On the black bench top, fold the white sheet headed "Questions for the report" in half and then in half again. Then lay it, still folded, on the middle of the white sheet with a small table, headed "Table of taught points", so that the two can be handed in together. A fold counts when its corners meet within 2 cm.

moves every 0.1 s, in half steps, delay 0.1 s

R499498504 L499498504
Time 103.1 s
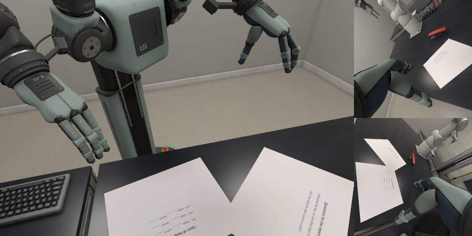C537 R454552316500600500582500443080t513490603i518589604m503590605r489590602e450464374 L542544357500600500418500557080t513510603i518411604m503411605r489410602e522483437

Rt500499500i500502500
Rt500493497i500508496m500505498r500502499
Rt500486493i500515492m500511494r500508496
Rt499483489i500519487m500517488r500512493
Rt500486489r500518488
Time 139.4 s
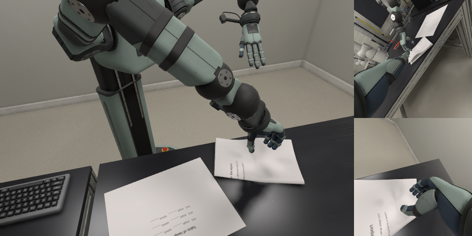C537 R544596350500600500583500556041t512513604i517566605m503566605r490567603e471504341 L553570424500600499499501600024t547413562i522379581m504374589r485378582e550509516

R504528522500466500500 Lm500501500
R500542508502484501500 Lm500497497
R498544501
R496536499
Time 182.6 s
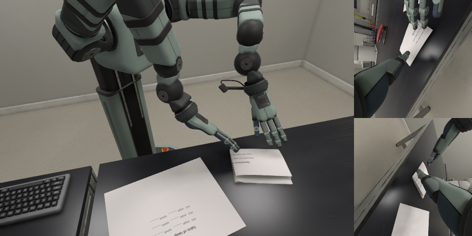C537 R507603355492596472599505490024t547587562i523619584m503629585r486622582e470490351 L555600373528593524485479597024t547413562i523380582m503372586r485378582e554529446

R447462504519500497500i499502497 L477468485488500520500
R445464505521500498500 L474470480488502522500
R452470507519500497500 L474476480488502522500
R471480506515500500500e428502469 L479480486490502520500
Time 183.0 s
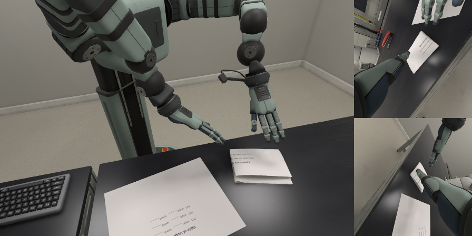C537 R496596356494599486599504491023t547587562i522618584m503629585r485622582e448486340 L550595369515598516489486598024t547413562i522380581m503372586r485378582e555529449

Re464508482 L487488494494500515500
R499498502
hold
R499498502 L499498502
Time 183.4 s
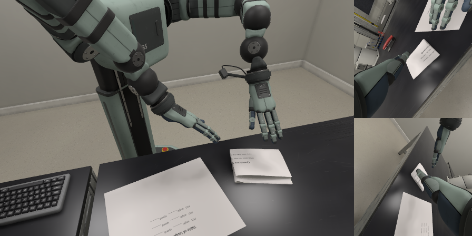C537 R495595356494599489599505491023t547587562i522618584m503629585r486622582e443487338 L548593368508599513490488599024t547413562i522380581m503372586r485378582e556530450

hold
hold
hold
R499500504 L499498504
hold
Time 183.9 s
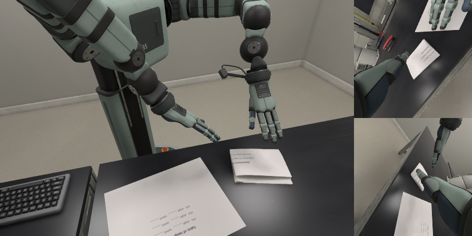C537 R495595356494599489599505491023t547587562i522618584m503629585r486622582e443487338 L548593368508599513490488599024t547413562i522380581m503372586r485378582e556530450

hold
hold
R500492494501502498500 L494512500500500494500
R501486482502504499500 L487528501499500487500
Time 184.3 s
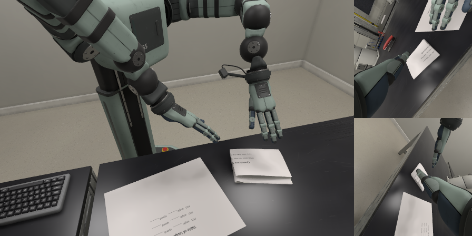C537 R495595356494599489599505491023t547587562i522618584m503629585r486622582e443487337 L548594368510599513490488599024t547413562i522380581m503371586r485378582e555530449

R502476463503508497500 L478542498499500481500
R502468449503510497500 L476548497498500477500
R503462438505510497500 L476554497501500475500e482528468
R501460436505510497500 L480550498500500477500e481534472
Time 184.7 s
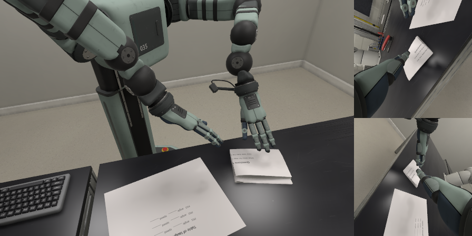C537 R496589346495600492599503485023t547587562i522618584m503629585r486622582e431485337 L544604367525596513488490599024t547413562i522380581m503371586r485378582e553534444

R502460434505512497500 L487542501500498485500e485526479
R503460437505512495500 L493530502e491516489
R503460437505512495500 L499524504e495516496
R503460437505512497500 L499516504
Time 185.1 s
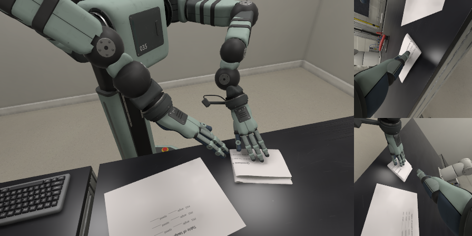C537 R496581332498600497597501476023t547587562i522618584m503629585r486622582e421485338 L542611367531594514486490599024t547413562i522380581m503371586r485378582e551538442

R498462439504510499500 L494510513500498500500
R490464445504508501500 L491504525500494500500
R474468460506502510500 L486500536500490500500
R458472472507498519500 L482500543500488500500
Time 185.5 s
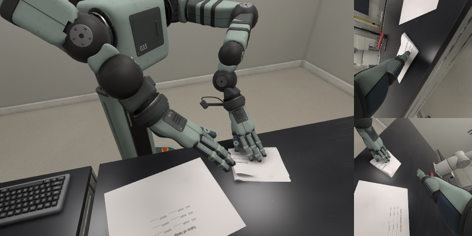C537 R494574320496600501596504472023t547587562i522618584m503629585r486622582e416484339 L541613371530594515482490598025t547413562i522379580m503371585r485378582e551539443

R444476484508494525500 L481500545500486500500i501501502
R436480492506490529500 L481498545500486500500
R431482493508490531500 L479498544500488500500
R431482493508490531500 L480498542500488500500e492484492
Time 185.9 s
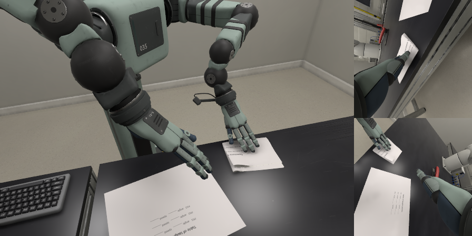C537 R481570317476597506594525478023t547587562i522618584m503629585r486622582e415479344 L536613380529594517473491596025t547413562i522379581m503371585r485378582e552539444

R431482495506490531500 L480500542502486501500e492474483
R431482495505488533500 L480498540502488501500e491466481
R433484496505488533500 L485494531502490501500e490474485
R439484495505490528500 L492490521e493472490
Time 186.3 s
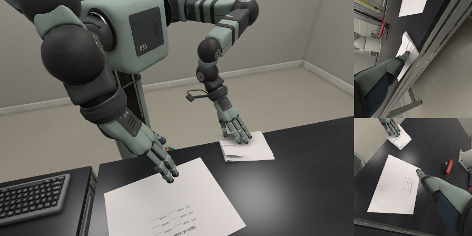C537 R466566316455589507588546487023t547587562i522618584m503629585r486622582e418474350 L533612387527594520465491593025t547413562i523379581m503371585r485378582e551533441

R453488497502494521500 L497480512e494462490
R469492500502496515500 L498470506e493454490
R485496500 L497460503i500500499e490442493
L498452506e488438497
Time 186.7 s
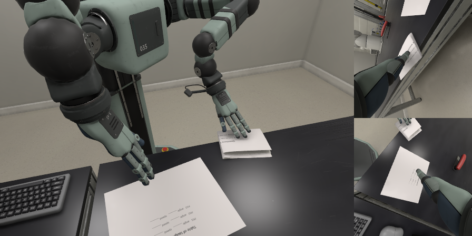C537 R458564315445583507583556491023t547587562i522618584m503629585r486622582e421472352 L532607388527594520464490593024t547413562i523380582m503371585r485378582e549524439

R499498504499500502500 L499448510e490434506
R499498504 L501446511e489434509
L502454509e487440509
L500464506i500500501e486448506
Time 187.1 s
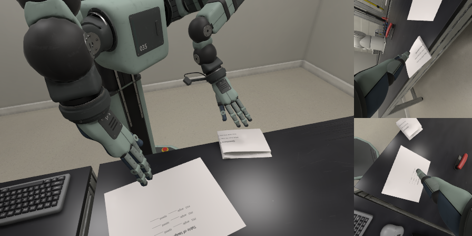C537 R458564315444582507582557491023t547587562i522618584m503629585r486622582e421471352 L533596390527594520464490593024t547413562i523380581m503371585r485378582e547510441

L498480506e489470503
L499492504
hold
hold
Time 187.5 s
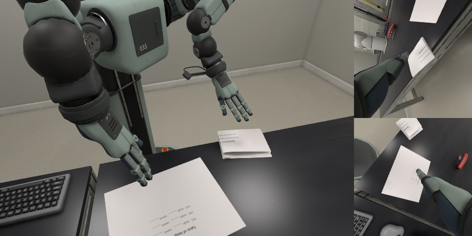C537 R458564315444583507582556491023t547587562i522618584m503629585r486622582e421471352 L533594390527594521464490593024t547413562i523380582m503371585r485378582e545506441

Li500500499
L499498502
Lt502501501i499501501
Lt515516510i498507509m500505506r501502501
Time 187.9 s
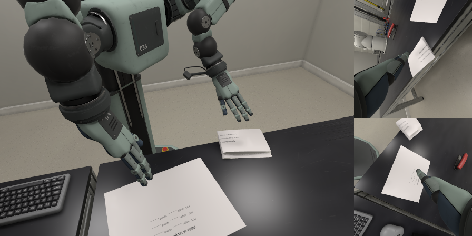C537 R458564315444583507582556491023t547587562i522618584m503629585r486622582e421471352 L533594390527594521464490593025t547413563i523380581m503371585r485378582e545506441

Lt518540525i497518516m500518514r502508508
Lt500564537i496525519m500524516r503520515
Lt464577533i497523514m500531512r503523515
Lt454561519m500523507r502516510
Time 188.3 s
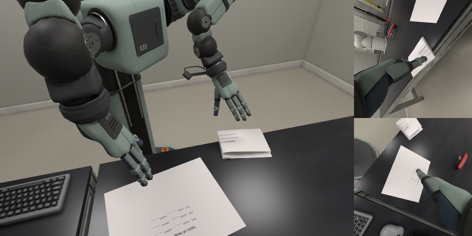C537 R458564315444583507582556491023t547587562i522618584m503629585r486622582e421471352 L533594390527594521464490593060t553472600i519404601m503397602r488396596e545506441

Lt463533505i499507503r502514506
Lt483518497
Lt491508497
Lt495505498
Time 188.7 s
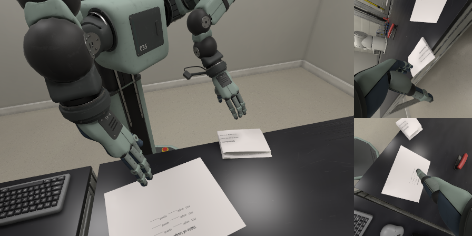C537 R458564315444583507582556491023t547587562i522618584m503629585r486622582e421471352 L533594390527594521464490593080t516509604i518410604m503410605r490410602e545506441

hold
L499500502498500499500t498499501i500502501m500502500r500502500
L501500502494504498500t499500501i500501501m500501500r500501500
L503502505488508499500t499498501i500502501m500502500r500502500
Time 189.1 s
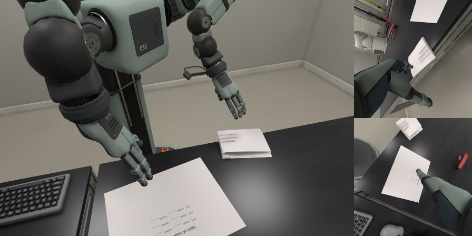C537 R458564315444583507582556491023t547587562i522618584m503629585r486622582e421471352 L533594390527594519465492593080t513510603i518411604m503411605r490411602e546506442

L507506506481514501500m500502500
L509508507474520503500t500497501i500502501
L510508507472522505500i500501500m499500500r500502500
L510510507472522505500t500492502i500504501m500502500r500504500
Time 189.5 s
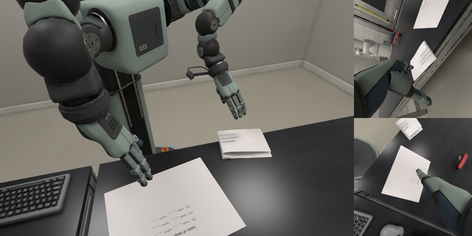C537 R458564315444583507582556491023t547587562i522618584m503629585r486622582e421471352 L534596390527596500477507597080t513508604i517414605m503413605r490413602e554511454

L510510507472522505500t500499500i500501500r500501500
L510510507473522507500t500497500i500503500m500505500r500503500
L513508506473522509500t500499500i500501500m500501500r500503500
L513508506473524509500t500490502i500506501m500503500r500505500
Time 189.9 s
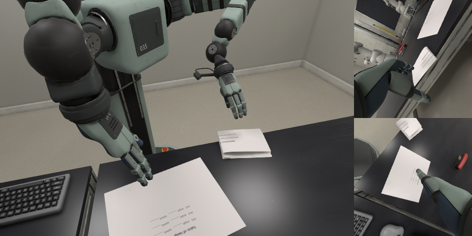C537 R458564315444583507582556491023t547587562i522618584m503629585r486622582e421471352 L536598390520595477492525597074t513503605i517418606m503416605r490417602e563525477

L513510504471524508500t500500499i500501500r500501500
L514510502470526510500t500499499i500503499m500505500r500503500
L514510502472526511500m500505500
L514510502472526511500t500497500i500503500m500505500r500504500
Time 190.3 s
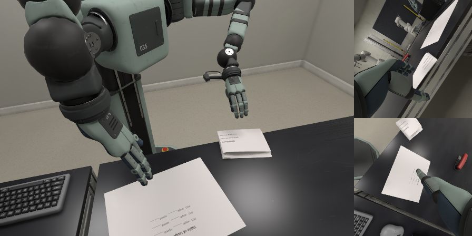C537 R458564315444583507582556491023t547587562i522618584m503629585r486622582e421471352 L539600390508590456506543590067t513500605i517421605m503420605r490420602e562536492

L512512503472528511500t500494501i500503501m500502500r500503500
L512512503473528513500t500486500i500508501m500503500r500504500e493536517
L512510503475528514500t500499500i500503500m500503500r500502500
L512512501475526516500t500500499m500504500r500504500
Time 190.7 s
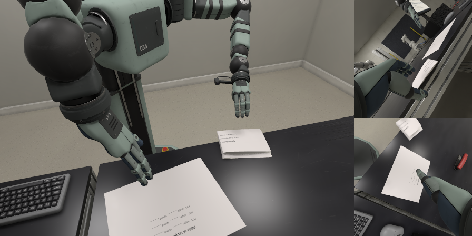C537 R458564315444583507582556491023t547587562i522618584m503629585r486622582e421471352 L541602390490580440518560578053t513491605i517427606m503424605r490424602e561543496

L508512500473520515500t500500499m500501500
L504514499472514513500t500491500i500502500m500502500r500504500
L501514498468506512500t500501500i500500499r500501500
L497514495466502511500t500499500i500503500m500505500r500503500
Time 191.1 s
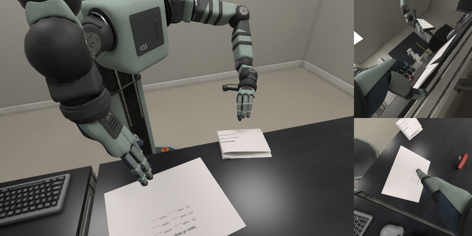C537 R458564315444583507582556491023t547587562i522618584m503629585r486622582e421471352 L542605389476564427520577561049t513489605i517427606m503427605r490428602e559553493

L497516495465500513500i500504500
L497516495465498513500t500494499i500502500m500501499r500504500
L497516497466498511500t500499500m500501500r500501500
L497514495466498511500t500497500i500503500m500504500r500504500
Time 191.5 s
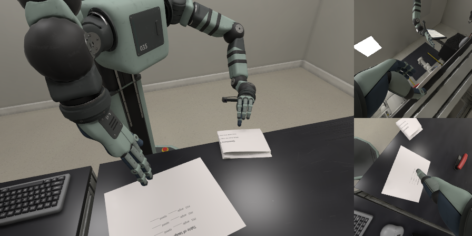C537 R458564315444583507582556491023t547587562i522618584m503629585r486622582e421471352 L542607387472542414513591540045t513488604i517430605m503430605r490431602e553569488

L497514495466500511500t500498500i500502500m500501500
L495516495468500512500t501489499i500507500m500502500r500504500
L494514490475498509500t500498500i500502500m500502500
L494510484484498506500t500499500i500504500m500505500r500502500
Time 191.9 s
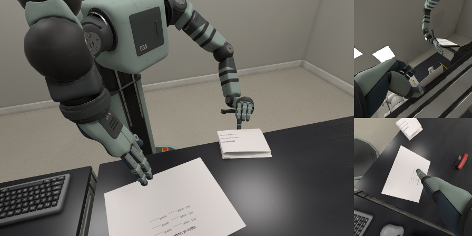C537 R458564315444583507582556491023t547587562i522618584m503629585r486622582e421471352 L541610385469520407506598519035t513482604i517435605m503433605r490435602e539586480

L491504479t500498500i500503500m500502500
L491502475t500491499i500506500m500502500r500502500
L491500473t499500500i500502500m500502500
L491498475t500498500i500503500
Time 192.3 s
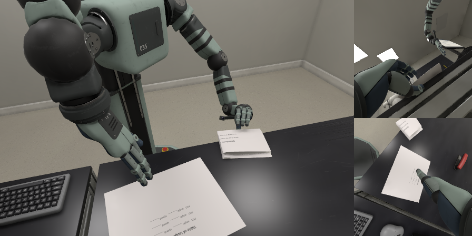C537 R458564315444583507582556491023t547587562i522618584m503629585r486622582e421471352 L539610380469517406505599516028t513478604i517439605m503436605r490437602e535589474

L493498481t500505501i500499500m500502500
L495498488
hold
L498498499
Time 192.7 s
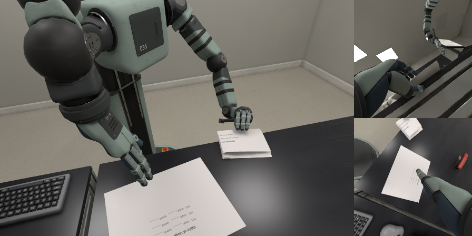C537 R458564315444583507582556491023t547587562i522618584m503629585r486622582e421471352 L538610377469517406505599516031t513483605i517439605m503438605r490437602e534589471

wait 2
Lt500497500i500503500m500502500r500502500
Li500502500m500501500r500506500
Lt500493499i500504500m500501500r500506500
Lt500497500m500502500r500502500
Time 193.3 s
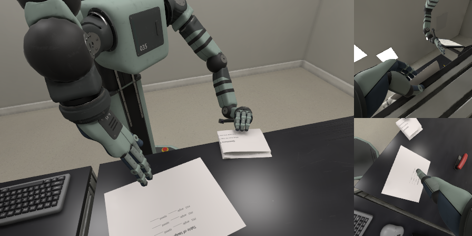C537 R458564315444583507582556491023t547587562i522618584m503629585r486622582e421471352 L538610377469517406505599516027t513480605i517441605m503439605r490442602e534589471

Lt500497500i500504500m500505500r500502500
Li500502500
Lt500496499i500503499m500501500
Lt500499500i500502500m500501500r499502500
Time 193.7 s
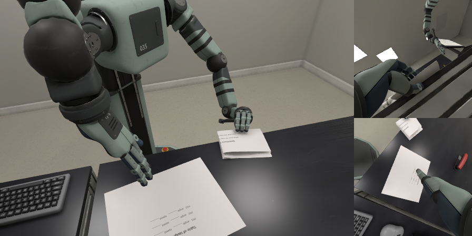C537 R458564315444583507582556491023t547587562i522618584m503629585r486622582e421471352 L538610377469517406505599516019t513476604i517445605m503443605r490444602e534589471

Lt499498500i500503500m500504500r499503500
Lt500498500i500501500m500501500r500503500
Lt499500500
Lt500498500i500502500m500503500r500503500
Lt500497500i500504500m500505500r500503500
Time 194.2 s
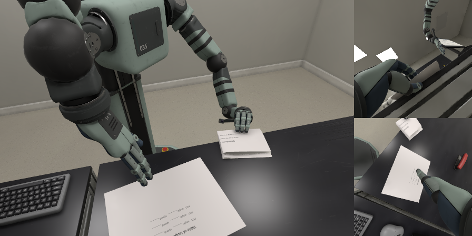C537 R458564315444583507582556491023t547587562i522618584m503629585r486622582e421471352 L538610377469517406505599516016t513474604i517447605m503445605r490447602e534589471

hold
Lt500497500i500501500m500500499r500504500
Lt500494498i500502499m500500499r500505500
Lt500501500i501500500m500500501r500501500
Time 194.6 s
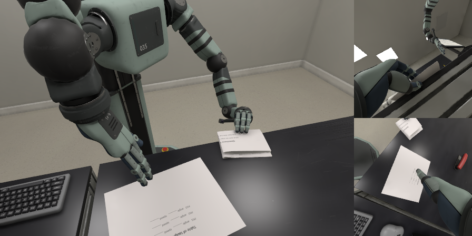C537 R458564315444583507582556491023t547587562i522618584m503629585r486622582e421471352 L538610377469517406505599516008t513470604i517450605m503449604r489452603e534589471

Lt500497499i500502499m500502500r500502500
Lr500502500
hold
Li500501500
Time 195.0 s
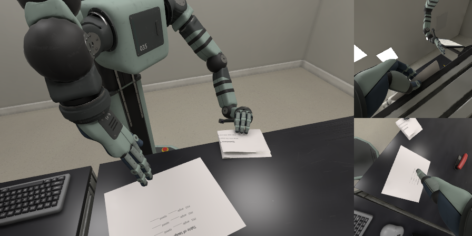C537 R458564315444583507582556491023t547587562i522618584m503629585r486622582e421471352 L538610377469517406505599516004t513468603i517452604m504451604r489454603e534589471

hold
Lt500499500
hold
Li500501500
Lt500499500m500501500r500501500
hold
Lt500498499
Li500501500
L498494501
L498490501
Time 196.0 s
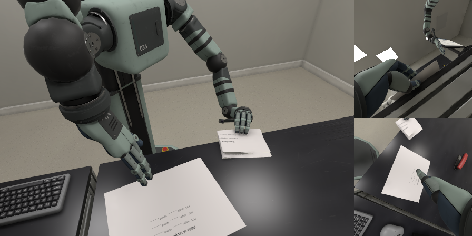C537 R458564315444583507582556491023t547587562i522618584m503629585r485622582e421471352 L538610377469517406505599516001t513466603i518453605m504451604r489455603e534589471

L500480500t500499500
L498474499
L498464499502500499500
L498458499505500497500
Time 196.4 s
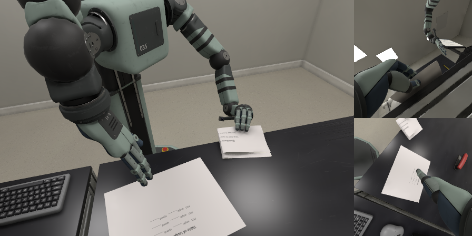C537 R458564315444583507582556491023t547587562i522618584m503629585r486622582e421471352 L538605376469518406505598517001t513466603i518453605m504451604r489455603e540585474

L498456499507502496500r500501500
L496458499507502496500e539456523
L498466499507500498500e528466520
L498474501504500499500
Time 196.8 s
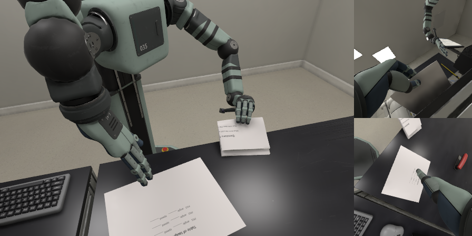C537 R458564315444583507582556491023t547587562i522618584m503629585r486622582e421471352 L537597375470523408507597522001t513466603i518453605m504451604r489456603e548576478

hold
hold
L499498502
hold
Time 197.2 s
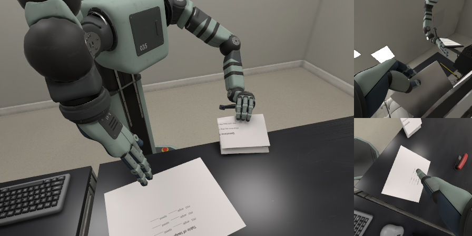C537 R458564315444583507582556491023t547587562i522618584m503629585r486622582e421471352 L537596376469524408508597523001t513466603i518453605m504451604r489456603e549574479

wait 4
L492486498
L486470492
L477454485
L469448479
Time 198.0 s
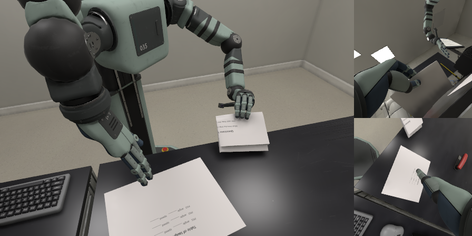C537 R458564315444583507582556491023t547587562i522618584m503629585r486622582e421471352 L535591374469524408507597523001t513466603i518453605m504451604r489456603e551571479

L455456467502496499500
L442472455502494499500
L430484445502492499500
L424492437504490499500
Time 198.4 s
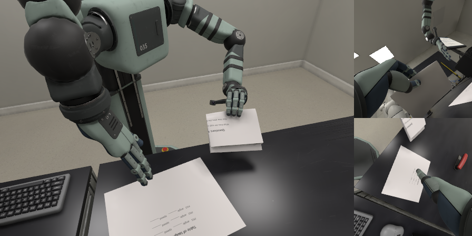C537 R458564315444583507582556491023t547587562i522618584m503629585r486622582e421471352 L524584364473526407507597525001t513466603i518453605m504451604r489456603e552569472

L425496435504488499500e471524440
L423496435504488499500e463528438
L425496435504488499500e458526434
L423496435504486499500e453524431
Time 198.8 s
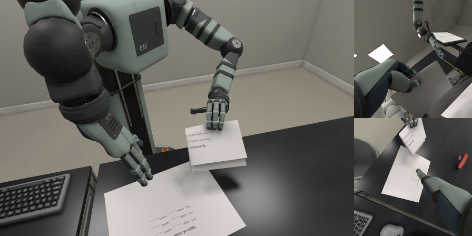C537 R458564315444583507582556491023t547587562i522618584m503629585r486622582e421471352 L508584350481529406506596528001t513466603i518453605m504451604r489456603e545574459

L425496435504486499500e445524431
L424496437504488499500e438522433
L424496437504488499500e431518433
L426498438504488499500e425516435
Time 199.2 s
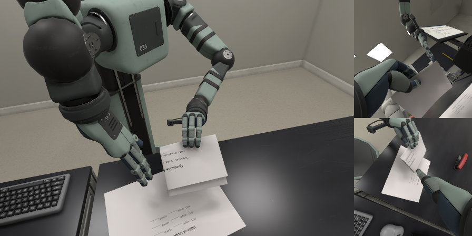C537 R458564315444583507582556491023t547587562i522618584m503629585r486622582e421471352 L493584335490532406503595532001t513466603i518453605m504451604r489456603e533578444

L428498438506488500500e420512438
L435502442508490500500e419508446
L457516455511494499500
R501500504 L476530466515496498500
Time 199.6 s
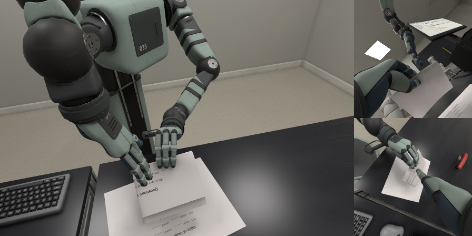C537 R458564315444583507582556491023t547587562i522618584m503629585r486622582e422471352 L480585323497537407502593537001t513466603i518453605m504451604r489456603e517580433

R501506502 L493536481517498499500m500501500
R501516502 L498538491518500501500
R500526500 L499536504518500501500
R498534499 L499532512517500499500i500501500
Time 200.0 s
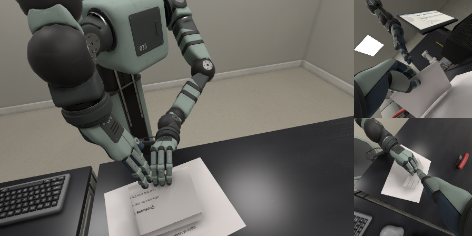C537 R458568315444582507582557491023t547587562i522618584m503629585r486622582e422473350 L479594320498549413501587549001t513466603i518453605m504452604r489456603e515580432

R498540499 L500528516517502499500
R500542500 L500526516517502499500
R501542498 L500524515519500499500t501500500i500500499m500499500r500499500
R501542498 L501522513523500500500t500503501i500498500m500498501r500495500
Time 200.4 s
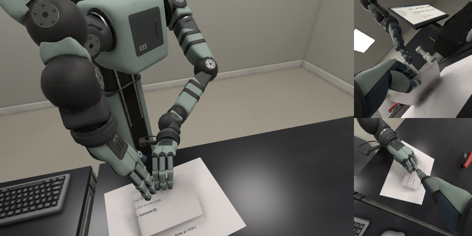C537 R458577314444582507582557491023t547587562i522618584m503629585r485622582e425476345 L479600323498559420502580559001t513467603i518453605m504452604r489456603e519579434

R500542500 L500518506527500499500t500507501i500494501m500495501r500494499e512494501
R500538500498500499500 L499518502528500497500t499506501i500496501m500497501r500494500
R500530500 L498512499523500498500t500506500i500495500m500496500r500494500
R500522500 L498508499519500499500t500503500r500495500
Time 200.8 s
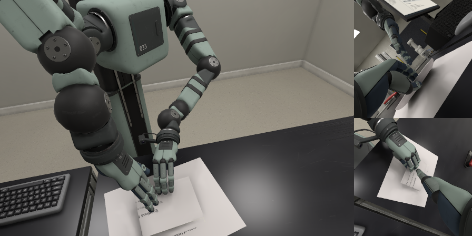C537 R459585313444583506582556490023t547587562i522618584m503629585r486622582e427480341 L480605324499573432502568573012t512473604i518448605m504448605r489449602e521578433

R499510502 Li500498500
L499500504504500501500
hold
hold
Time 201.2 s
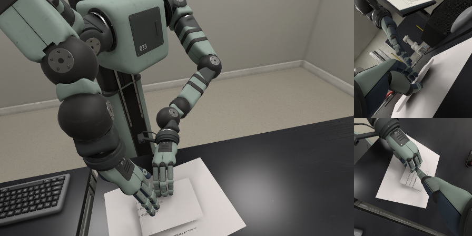C537 R459586313444583506582556490023t547587562i522618584m503629585r486622582e427481340 L479606324498577436502564577016t513475604i518446605m503446605r489446602e521577433

hold
hold
R499514502
R499532504
R499550504e510534472
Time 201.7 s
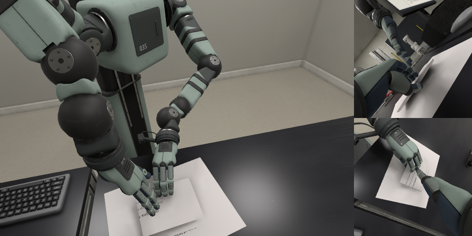C537 R459588313444583506582556490023t547587562i522618584m503629585r486622582e428483339 L479606324498577436502564577016t513475604i518446605m503446605r489446602e521577433

R499556502500498500500e511540468
R499546502
R499530502
R499516504
